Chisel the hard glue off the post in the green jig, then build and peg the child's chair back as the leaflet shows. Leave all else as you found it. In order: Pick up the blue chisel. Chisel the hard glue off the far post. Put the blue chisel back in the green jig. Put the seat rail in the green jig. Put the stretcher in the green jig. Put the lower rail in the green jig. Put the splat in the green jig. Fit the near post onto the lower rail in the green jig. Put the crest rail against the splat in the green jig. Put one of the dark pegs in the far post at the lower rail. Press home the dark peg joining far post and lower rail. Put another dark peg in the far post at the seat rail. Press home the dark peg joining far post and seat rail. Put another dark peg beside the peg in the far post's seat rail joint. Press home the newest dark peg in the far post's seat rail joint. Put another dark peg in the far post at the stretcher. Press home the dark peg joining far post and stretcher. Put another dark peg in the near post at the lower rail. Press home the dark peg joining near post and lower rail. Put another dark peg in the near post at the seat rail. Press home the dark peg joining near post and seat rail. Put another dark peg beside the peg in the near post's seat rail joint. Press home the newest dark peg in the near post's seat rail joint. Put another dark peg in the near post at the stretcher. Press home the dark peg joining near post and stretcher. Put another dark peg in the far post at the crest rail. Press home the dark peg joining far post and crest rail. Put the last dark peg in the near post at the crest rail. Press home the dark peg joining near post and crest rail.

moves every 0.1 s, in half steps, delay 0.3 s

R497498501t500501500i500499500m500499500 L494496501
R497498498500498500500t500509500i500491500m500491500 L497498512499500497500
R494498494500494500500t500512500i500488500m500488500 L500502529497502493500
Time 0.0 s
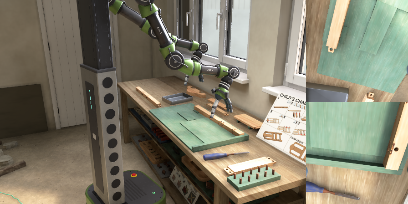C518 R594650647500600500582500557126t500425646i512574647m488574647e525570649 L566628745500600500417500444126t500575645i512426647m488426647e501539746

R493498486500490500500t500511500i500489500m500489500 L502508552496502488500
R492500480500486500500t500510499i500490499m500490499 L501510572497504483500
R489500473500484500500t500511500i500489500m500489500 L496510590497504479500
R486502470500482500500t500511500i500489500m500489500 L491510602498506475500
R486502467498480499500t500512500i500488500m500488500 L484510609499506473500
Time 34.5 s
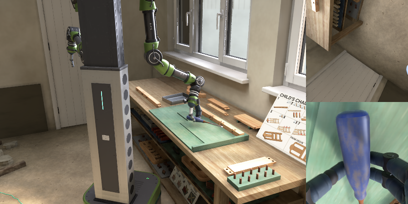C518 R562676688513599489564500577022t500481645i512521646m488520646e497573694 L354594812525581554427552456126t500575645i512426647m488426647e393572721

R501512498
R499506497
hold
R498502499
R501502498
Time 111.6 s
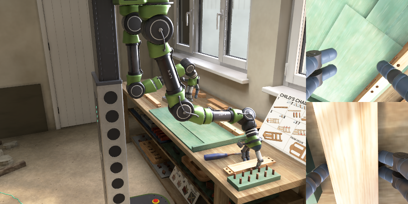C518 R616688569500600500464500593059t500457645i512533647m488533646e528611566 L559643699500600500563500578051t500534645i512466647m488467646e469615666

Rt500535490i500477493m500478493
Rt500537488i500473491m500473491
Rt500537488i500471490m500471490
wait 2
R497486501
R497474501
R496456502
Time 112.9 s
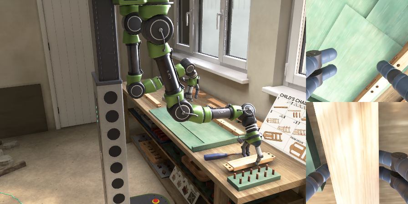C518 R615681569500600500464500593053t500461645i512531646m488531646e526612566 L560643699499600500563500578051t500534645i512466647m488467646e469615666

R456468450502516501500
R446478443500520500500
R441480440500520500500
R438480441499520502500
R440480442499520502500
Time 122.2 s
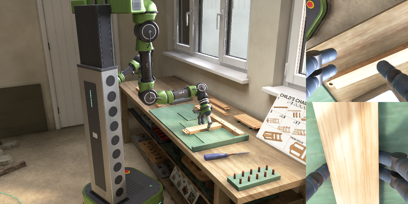C518 R576684675499600501464499593053t500461645i512531646m488531646e487626665 L473654815499600500518500598051t500534645i512466647m488467646e409626742

R510500507
R511500505
R509500504
R508500503
hold
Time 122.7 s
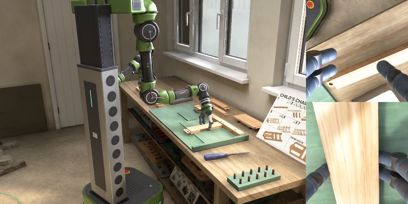C518 R578683676499600501464499593053t500461645i512531646m488531646e490626666 L473654815499600500518500598051t500534645i512466647m488467646e409626742

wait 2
R505500503
R508500505
R509500504
R511500505
hold
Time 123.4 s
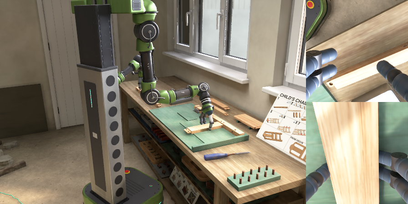C518 R579683677499600501464499593053t500461645i512531646m488531646e491626666 L473654815499600500518500598051t500534645i512466647m488467646e409626742

hold
R506500502
R502500501
R498500499
R496500499
R492500497
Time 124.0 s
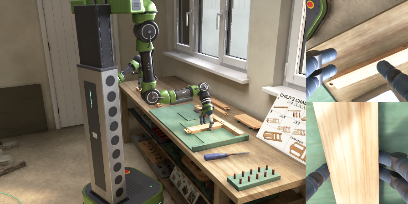C518 R579683677499600500464499593053t500461645i512531646m488531646e491626667 L472654814500600500518500598051t500534645i512466647m488467646e409626742

R488500497
hold
hold
hold
hold
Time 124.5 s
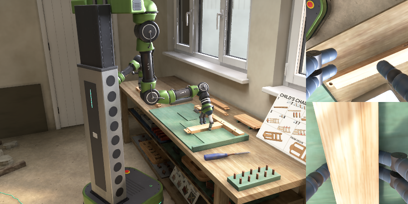C518 R578683677500600501464499593053t500461645i512531646m488531646e490626666 L473654815499600500518500598051t500534645i512466647m488467646e409626742

hold
R501498498
R503498499
R506498499
R506498499
R507500500
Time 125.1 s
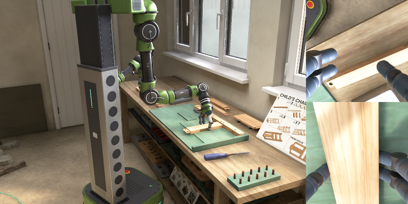C518 R577683676499600501464499593053t500461645i512531646m488531646e489626666 L473654815499600500518500598051t500534645i512466647m488467646e409626742

R506500502
R504500501
hold
hold
Rt500519497i500484496m500484496
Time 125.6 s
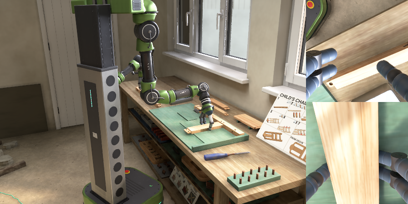C518 R578683676499600501464499593053t500461645i512531646m488531646e490626666 L473654815499600500518500598051t500534645i512466647m488467646e409626742

Rt500499500i500499500m500499500
Rt500499500i500501500m500501500
Rt500498500i500502500m500502500
Rt500497500i500503500m500503500
Rt500493500i500511500m500511500
Rt500491500i500513500m500513500
Rt500496501i500510500m500510500
Rt500501501i500504500m500504500
hold
Rt500502500
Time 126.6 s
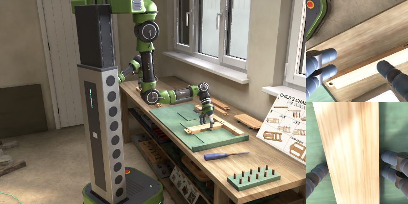C518 R579684676500600500464499593072t500453645i512541647m488541647e491626666 L473654815499600500518500598051t500534645i512466647m488467646e409626742

hold
hold
R498484499
R498464499
R499442502
R500430507500498500500
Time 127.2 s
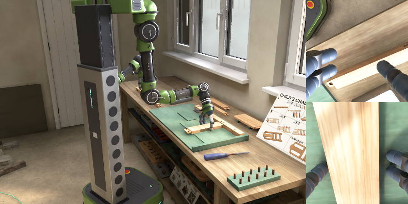C518 R579684676500600500464499593075t500453646i512545647m488545647e491626666 L473654815499600500518500598051t500534645i512466647m488467646e409626742

R505432518500492500500
R511444531500484500500
R516464544500476500500
R522480555500470500500
R526488562500466500500
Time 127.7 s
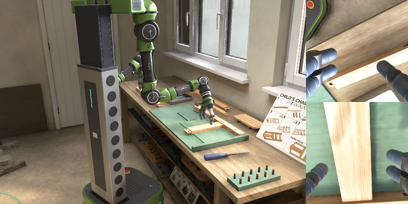C518 R579673678500600500463500593075t500453646i512545647m488545647e491626667 L473654814499600500518500598051t500534645i512466647m488467646e409626742

R528490566500464500500
R530488567500464500500
R532486569500464500500
R530488567500464500500
R529488569501464498500
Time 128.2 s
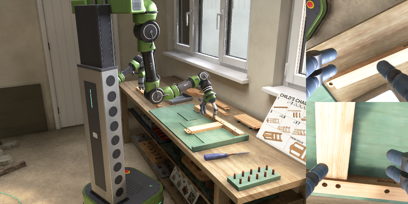C518 R584668689499600500444500583075t500453645i512545647m488545647e496626669 L473654815499600500518500598051t500534645i512466647m488467646e409626742

R527492568501464498500
R526492570503464499500
R526492570502464501500
R527488568500464500500
R528488566501464498500
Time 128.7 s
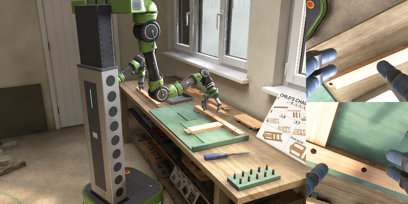C518 R591666705500600499423500563075t500453646i512545647m488545647e503625674 L473654815499600500518500598051t500534645i512466647m488467646e409626742

R526490562501466498500
R524492566501466498500
R524494569500464500500
R526500570500464500500
R525504571502464501500
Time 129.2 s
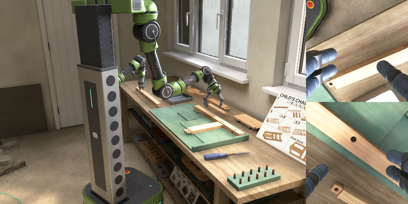C518 R597664719500600499409500541075t500453646i512545647m488545647e510623679 L473654815499600500518500598051t500534645i512466647m488467646e409626742

R526508570503464499500
R523506570503464499500
R523506570501464498500
R522508572501466498500
R524510573501466498500
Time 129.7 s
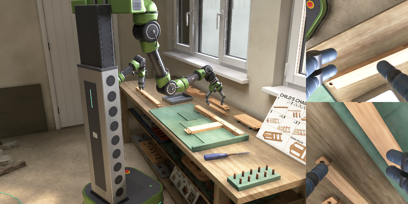C518 R603665734499600499401499516075t500453645i512545647m488545647e516620686 L473654815499600500518500598051t500534645i512466647m488467646e409626742

R523512575501464498500
R521514574500464500500
R521514574500464500500
R519510570503466499500
R517506566503470499500
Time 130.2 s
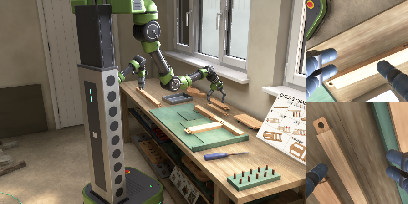C518 R608667750500600499400500490075t500453645i512545647m488545647e523615693 L473654815499600500518500598051t500534645i512466647m488467646e409626742

R514502555503476499500
R512500544501480498500
R507500526
hold
hold
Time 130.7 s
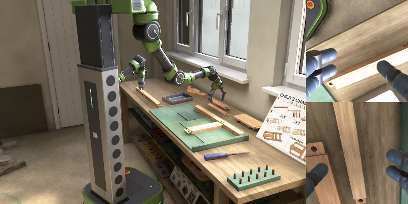C518 R612669764500600499405499468075t500453645i512545647m488545647e530609701 L473654815499600500518500598051t500534645i512466647m488467646e409626742

hold
R499506502t500504500i500496500m500496500
R499514502t500512500i500488500m500488500
R499522502t500512500i500488500m500488500
R499528502t500512500i500488500m500488500
R497534501t500505499i500496499m500496499
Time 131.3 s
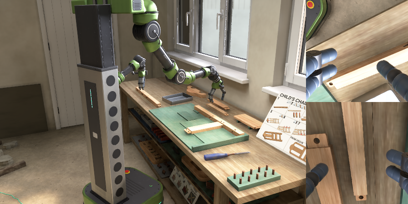C518 R613670766500600499406500465074t500454645i512545647m488545647e532607703 L473654815499600500518500598051t500534645i512466647m488467646e409626742

R498538503502498501500t500516496i500488498m500488498
R496540502t500504500i500497500m500497500
R499536502t500515496i500488498m500488498
R500530500t500495502i500502501m500502501
R502524501
